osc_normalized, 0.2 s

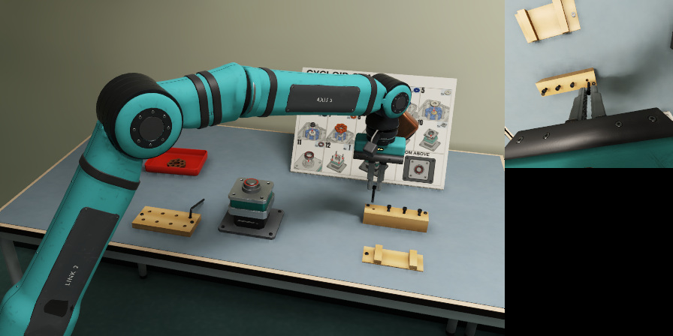R 589 -680 105, 0 0 -100, 10 99 0, 9. Camera -499 -557 749, 86 14 -49, 15 -99 -1

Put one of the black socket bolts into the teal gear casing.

[-0.014, 0.118, 0.135, 0.000, 0.000, 0.000, 1.00]
